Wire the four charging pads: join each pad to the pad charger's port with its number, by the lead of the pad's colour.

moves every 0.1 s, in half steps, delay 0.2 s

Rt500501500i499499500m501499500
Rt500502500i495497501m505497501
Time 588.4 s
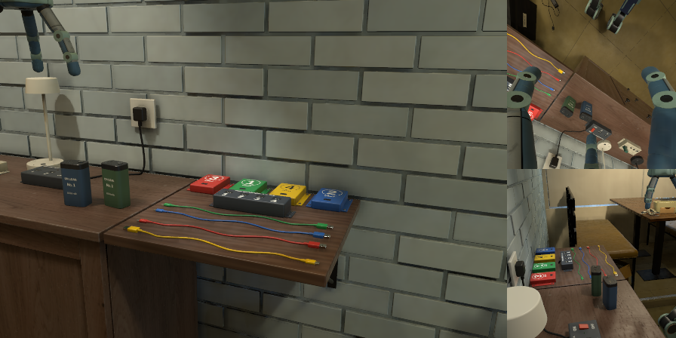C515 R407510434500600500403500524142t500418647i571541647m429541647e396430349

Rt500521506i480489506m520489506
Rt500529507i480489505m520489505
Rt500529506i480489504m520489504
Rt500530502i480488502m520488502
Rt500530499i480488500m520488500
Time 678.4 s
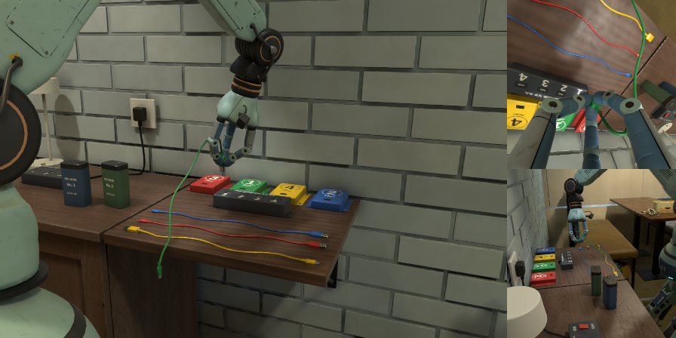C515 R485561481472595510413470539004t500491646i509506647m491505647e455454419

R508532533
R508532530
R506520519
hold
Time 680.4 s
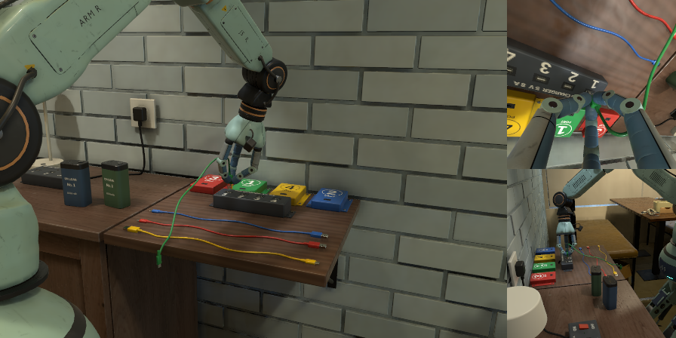C515 R488574494471595510413470538004t500491646i509506647m491505647e461467429

R498508506499500502500
R498508506
hold
hold
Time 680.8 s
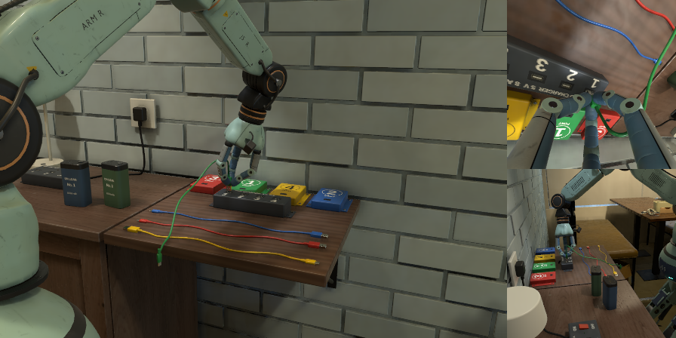C515 R487576495471595509413469538004t500491646i509506647m491505647e461469431

R500500500
hold
hold
hold
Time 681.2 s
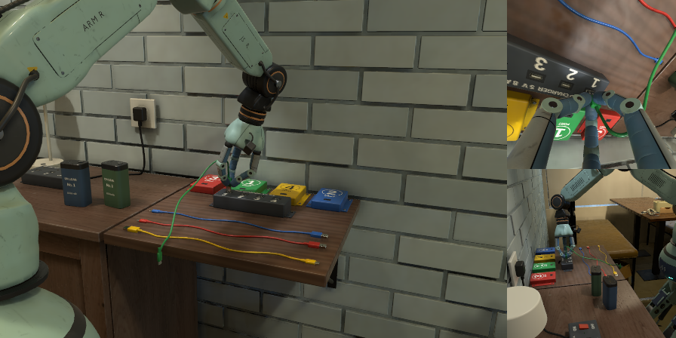C515 R487576496471595509413469538004t500491646i509506647m491505647e462470431

R500502500
hold
R502504501
hold
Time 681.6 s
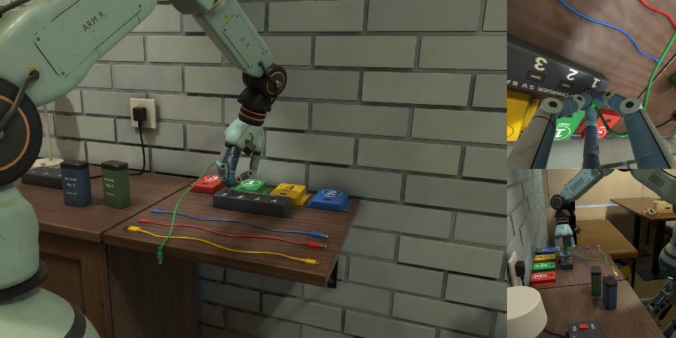C515 R487576496471595509413469538004t500491646i509506647m491505647e462470431

Ri489497495
R500502500
hold
R500500500500498500500
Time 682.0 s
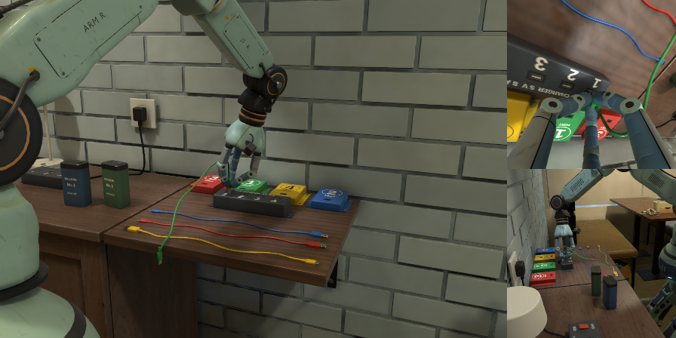C515 R488576496471595509413469538004t500491646i509506647m491505647e462470431

hold
hold
R500502500
hold
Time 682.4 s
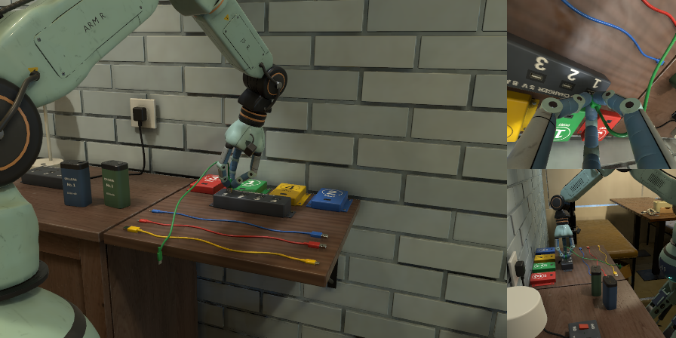C515 R488576496471595509412469537004t500491646i509506647m491505647e462470431

R501504498
hold
R500506500
Rt500501500i489497494
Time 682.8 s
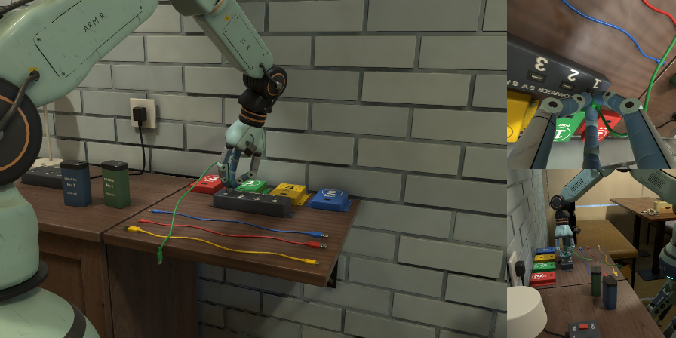C515 R488577496471595509412469537004t500492646i509506647m491505647e462470431

hold
hold
R500506500
hold
